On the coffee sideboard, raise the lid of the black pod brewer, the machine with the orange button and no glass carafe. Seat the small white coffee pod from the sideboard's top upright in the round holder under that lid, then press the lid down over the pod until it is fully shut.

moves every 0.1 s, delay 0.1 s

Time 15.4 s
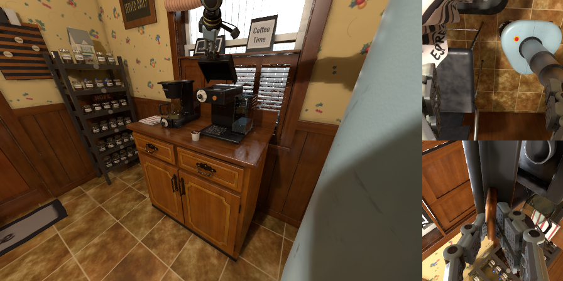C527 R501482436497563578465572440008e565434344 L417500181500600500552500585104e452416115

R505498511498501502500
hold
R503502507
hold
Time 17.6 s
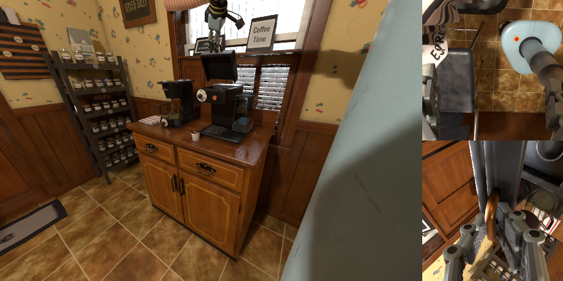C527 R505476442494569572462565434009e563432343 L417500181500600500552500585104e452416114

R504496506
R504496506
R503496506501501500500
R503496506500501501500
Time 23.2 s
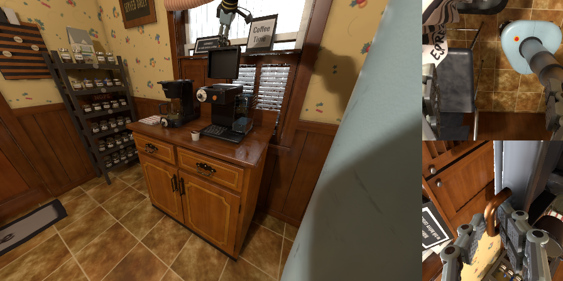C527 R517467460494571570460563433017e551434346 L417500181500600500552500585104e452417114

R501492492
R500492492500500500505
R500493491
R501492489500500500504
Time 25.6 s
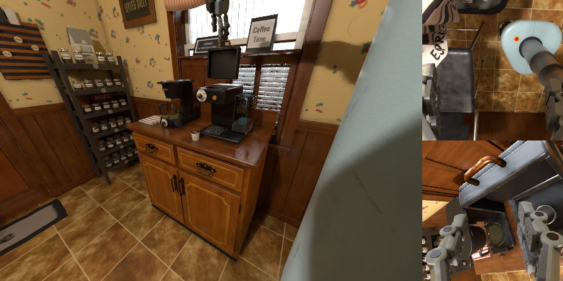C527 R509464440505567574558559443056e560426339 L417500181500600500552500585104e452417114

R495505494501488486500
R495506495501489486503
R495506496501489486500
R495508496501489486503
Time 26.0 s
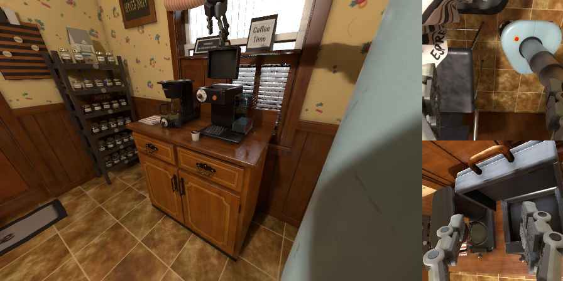C527 R507466438506565576577545455062e560426339 L417500181500600500552500585104e452417114

R495507496501490487500
R496508496501490487503
R496508497501490487500
R496509498501490488500
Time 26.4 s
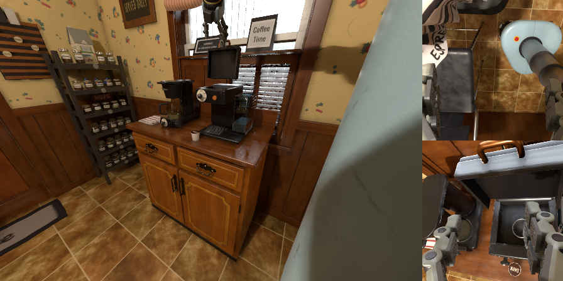C527 R505470437507562578590530468068e561427340 L417500181500600500552500585104e452417114

R496509498501491489500
R496509498500491489505
R496509499500492489500
R496509499501492490500
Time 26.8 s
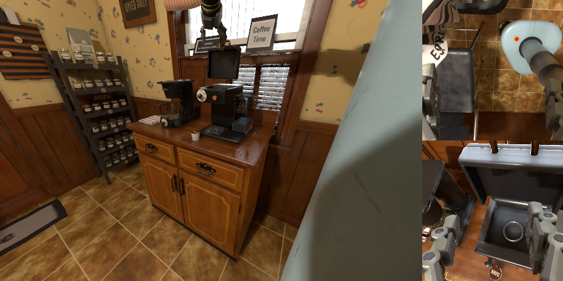C527 R503473436507561579597515480073e560428341 L417500181500600500552500585104e451417114

R496509499501493491500
R497508499501493492503
R497507500501494492500
R497507500500495493500
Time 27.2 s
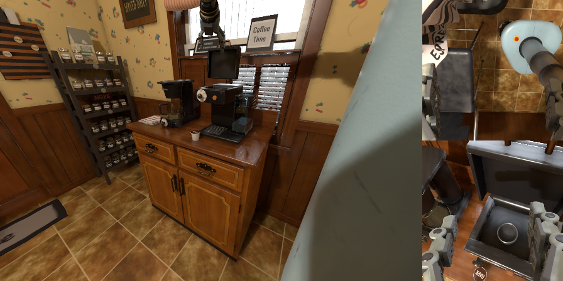C527 R502477436507558581599503490076e560429342 L417500181500600500552500585104e451417114

R498504500500497496500
hold
hold
R501499499500500500500
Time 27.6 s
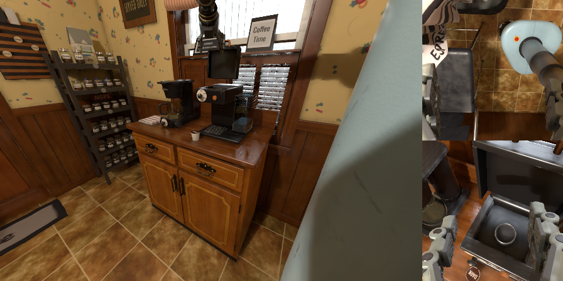C527 R501478436506558581600499492076e559429342 L417500181500600500552500585104e451417114

hold
R498503499
R495509498501500500500
R492514496502500499500
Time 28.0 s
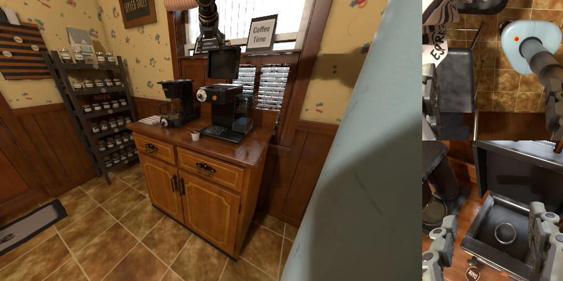C527 R501479436507558581600499493076e559429342 L417500181500600500552500585104e451417114

R491517492502499499500
R491518489501498500500
R491520487501497501500
R491521487502497500500
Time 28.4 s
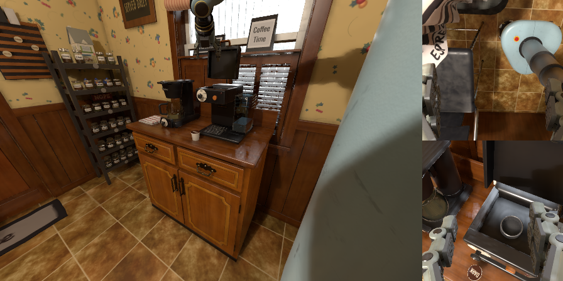C527 R497487432505556583600499495076e558431343 L417500181500600500552500585104e452417114

R490522486502497500500
R489521486501497500500
R489521486501497500500
R490520487501497500500
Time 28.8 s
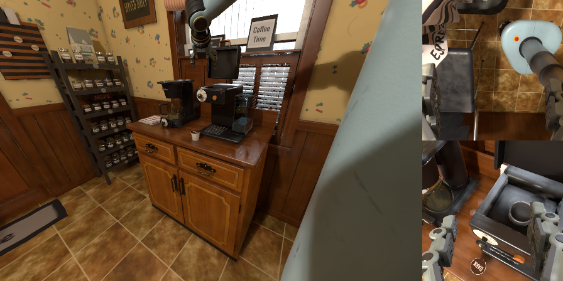C527 R493495427502554584600499498076e557432344 L417500181500600500552500585104e452417114

R491519488501497500500
R491516489501497500500
R492514491
R494510493500498500500
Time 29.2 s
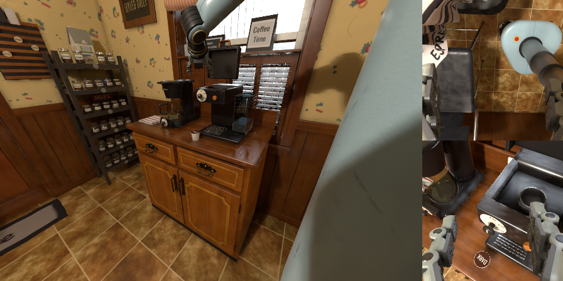C527 R489503422499552585600499502076e552433345 L417500181500600500552500585104e452417114

R497505497
R500502499
R501500500
hold
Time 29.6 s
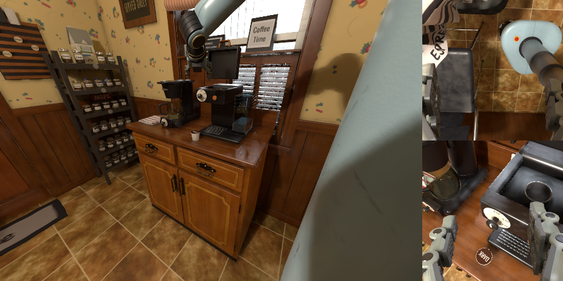C527 R488505421498553585600499503076e552433346 L417500181500600500552500585104e451417114

hold
R498506497
R495514493499499499500
R494518488498497499500
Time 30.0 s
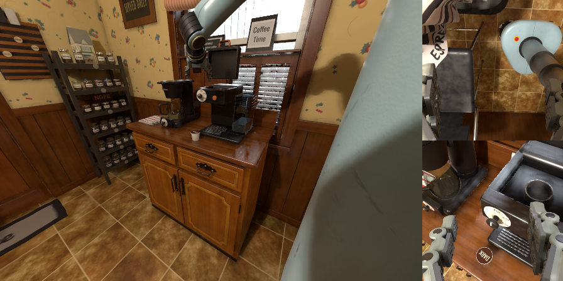C527 R487507420498553585600498504076e550433346 L417500181500600500552500585104e451417114

R494518485497496500500
R495520484496495500500
R495522484495494500500
R496523487495494500500
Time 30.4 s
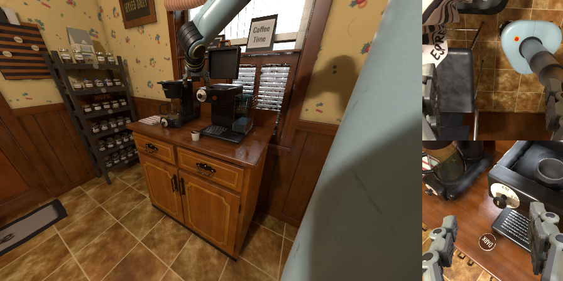C527 R485515414492557582599498511076e549435347 L417500181500600500552500585104e451417114

R496525490495494500500
R497526496495494500500
R498527499495494499500
R499527501496495499500
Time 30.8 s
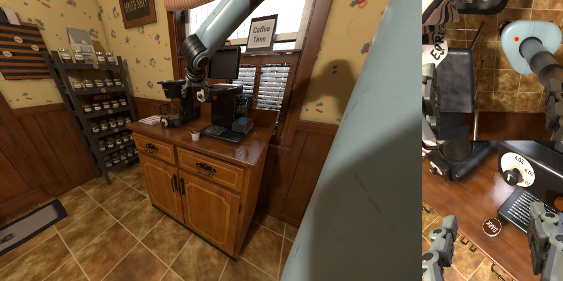C527 R483526411486563577598499519076e549439349 L417500181500600500552500585104e452417114

R498527501496495499500
R498527503496495499500
R499526505496495499500
R500525507496496500500
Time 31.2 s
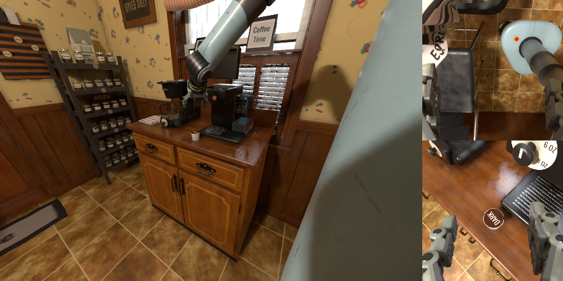C527 R483538413482567572597498526076e546443351 L417500181500600500552500585104e452417114

R500522508497496500500
R500520508497497499500
R501516507498498499500
R501510505
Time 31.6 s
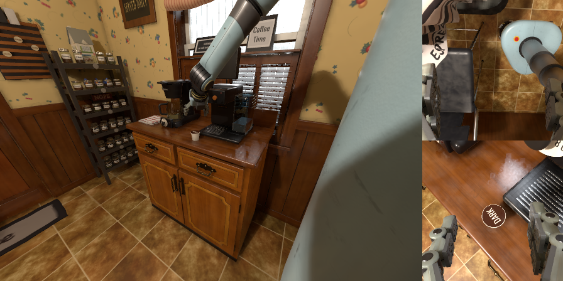C527 R483546416480570568595499530076e541447353 L417500181500600500552500585104e452417114

R501503502499499500500
hold
hold
hold
